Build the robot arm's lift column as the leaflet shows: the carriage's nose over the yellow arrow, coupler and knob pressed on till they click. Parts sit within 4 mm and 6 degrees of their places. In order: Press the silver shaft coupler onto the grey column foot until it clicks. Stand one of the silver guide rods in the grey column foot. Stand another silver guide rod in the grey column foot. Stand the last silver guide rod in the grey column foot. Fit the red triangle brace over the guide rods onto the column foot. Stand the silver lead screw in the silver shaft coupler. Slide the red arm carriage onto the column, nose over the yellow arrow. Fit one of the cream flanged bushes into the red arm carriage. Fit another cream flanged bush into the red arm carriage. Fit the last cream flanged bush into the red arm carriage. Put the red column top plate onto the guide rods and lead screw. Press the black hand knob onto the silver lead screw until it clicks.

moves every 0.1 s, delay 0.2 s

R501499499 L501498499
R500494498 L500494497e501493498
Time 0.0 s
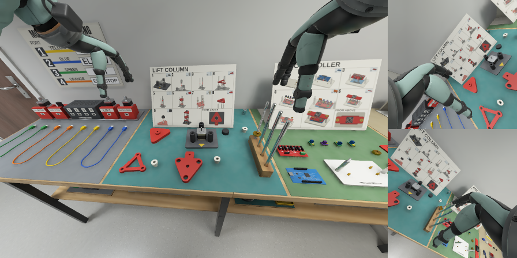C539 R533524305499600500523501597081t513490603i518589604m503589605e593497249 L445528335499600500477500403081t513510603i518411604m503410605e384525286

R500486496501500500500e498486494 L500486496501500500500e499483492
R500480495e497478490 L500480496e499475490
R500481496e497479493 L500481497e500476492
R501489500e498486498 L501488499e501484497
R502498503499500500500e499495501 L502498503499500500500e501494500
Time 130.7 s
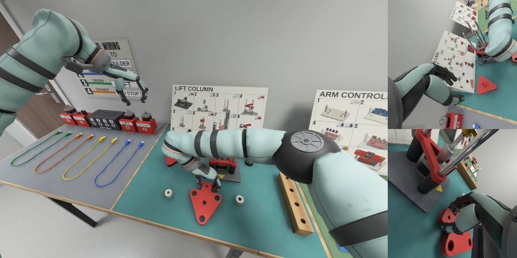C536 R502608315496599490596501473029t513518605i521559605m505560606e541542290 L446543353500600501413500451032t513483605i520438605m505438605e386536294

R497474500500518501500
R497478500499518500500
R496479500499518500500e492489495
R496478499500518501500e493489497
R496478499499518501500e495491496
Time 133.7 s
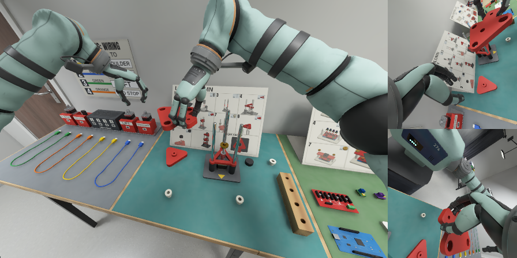C536 R490541319488598515428502431030t512517605i521560605m505560606e561527286 L446543353500600501413500451032t513483605i520438605m505438605e385536293

R513493501501518501500e519507498
R516495502500518501500e520506497
R517495502500518501500
R519497502501518500500
R520498501501518500500
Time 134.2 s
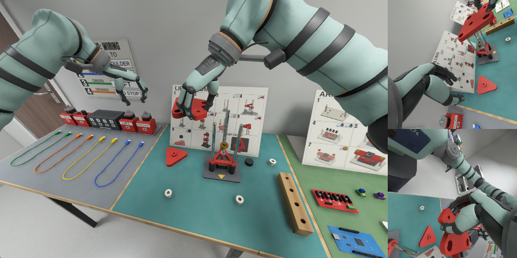C536 R497537321493598519408501461030t512517605i521560605m505560606e573530285 L446543353500600501413500451032t513483605i520438605m505438605e385536293

R520498501501518500500i498488497m500488495
R520498502501518500500
R520499502500518500500
R520499502500517500500
R518501502501514500500
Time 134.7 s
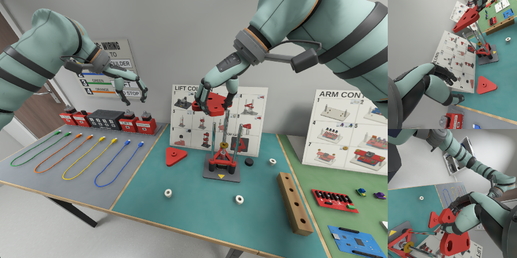C536 R509537323501598522400501500030t513517605i520560605m505560605e584531281 L446543353500600501413500451032t513483605i520438605m505438605e385536293

R514505501501512500500
R510507500500508500500
R505508499500504500500
R502506499
R501502499
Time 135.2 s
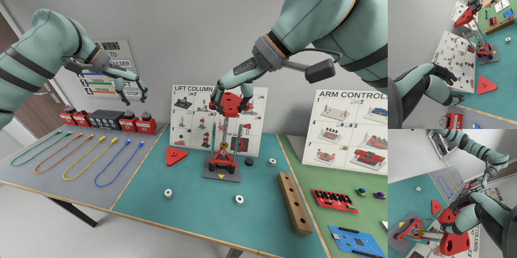C536 R516540325505597522402501519030t513517605i520560605m505560605e590533278 L446543353500600501413500451032t513483605i520438605m505438605e385536293

hold
hold
R499501496501501500500
R498503494502502501500
R499506495
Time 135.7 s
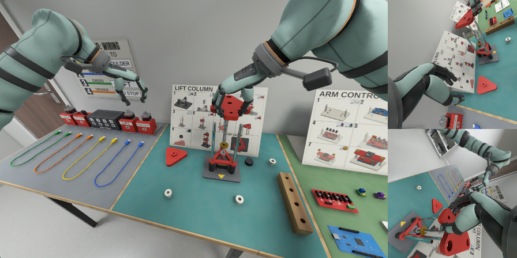C536 R516542325505597522402501519030t513517605i520560605m505560605e591534278 L446543353500600501413500451032t513483605i520438605m505438605e385536293

R500510497
R501513499
R502515501
R502515500
R501516498
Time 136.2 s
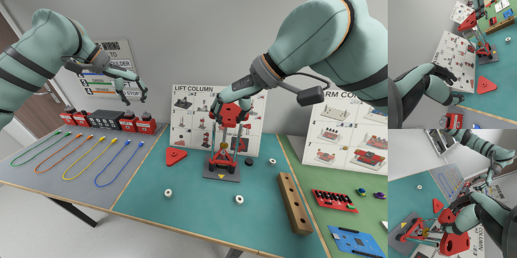C536 R515548324505597524402500521030t513517605i520560605m505560605e593539278 L446543353500600501413500451032t513483605i520438605m505438605e385536293

R501521498
R501527499
R501533499
R501535499
R501531499
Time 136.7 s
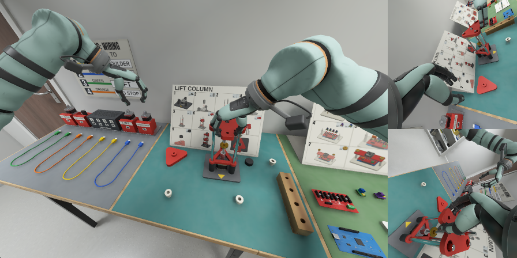C536 R516561324505597524402500521030t513517605i520560605m505560605e596548277 L446543353500600501413500451032t513483605i520438605m505438605e385536293

R501526498
R500519498
R500512499
R501508499
R501505498
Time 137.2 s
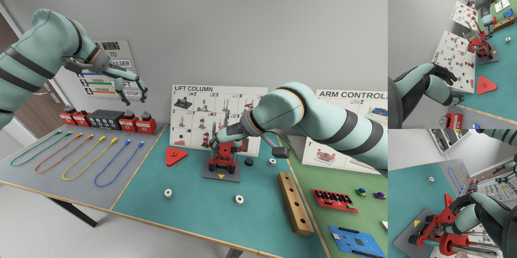C536 R516577324505597524402500521030t513517605i520560605m505560605e597556276 L446543353500600501413500451032t513483605i520438605m505438605e385536293

R501502498
hold
hold
Rt502518496i499491498m500491497
Rt501506499i500497499m500497499
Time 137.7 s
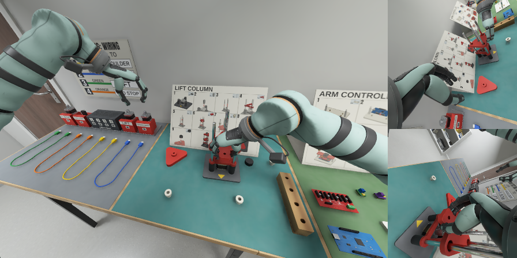C536 R516579324505597524402500521031t513516605i520560605m506560605e598557276 L446543353500600501413500451032t513483605i520438605m505438605e385536293

Rt500499500i500501500m500501500
Rt500499500i500501500m500501500
Rt500499500i500502500m500502500
Rt500499500i500502500m500502500
Rt500495500i500505500m500505500
Rt500496500
Rt500498500
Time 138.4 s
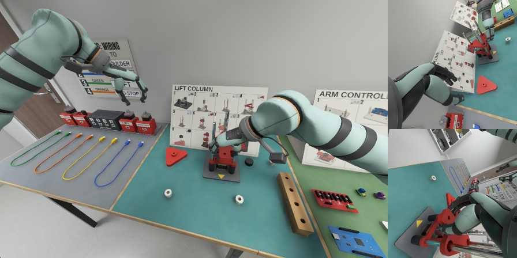C536 R516579324505597524402500521036t512514605i520563605m506563605e598557276 L446543353500600501413500451032t513483605i520438605m505438605e385536293

Rt500501500
hold
hold
R499493492
R499488483
R503491473502495500500
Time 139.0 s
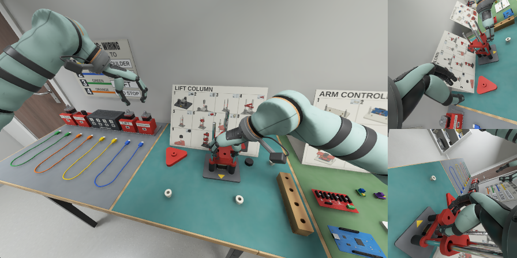C537 R515578323505597524402500521042t512512605i520566605m506567606e598556275 L446543353500600501413500451032t513483605i520438605m505438605e385536293

R508498467504490500500
R514510468505486500500
R518519472505484500500
R519522474505483500500
R518522475505483500500
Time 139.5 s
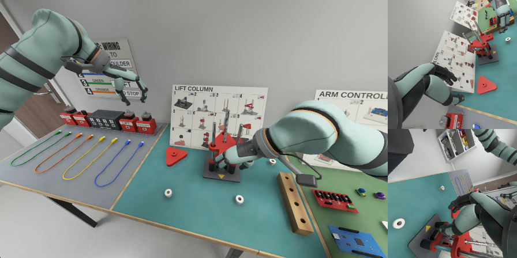C536 R520581308500595532400499502042t512512605i520566605m506567606e607560267 L446543353500600501413500451032t513483605i520438605m505438605e385536293

R517522476505484500500
R516521478505485500500
R512522485504488500500
R507521493502492500500
R503516498501496500500
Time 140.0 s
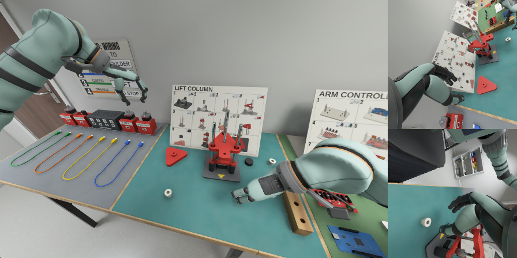C536 R528593297489591540404500473042t512512605i520566605m506567606e617568252 L446543353500600501413500451032t513483605i520438605m505438605e385536294

R500510501
R499504501
hold
hold
hold
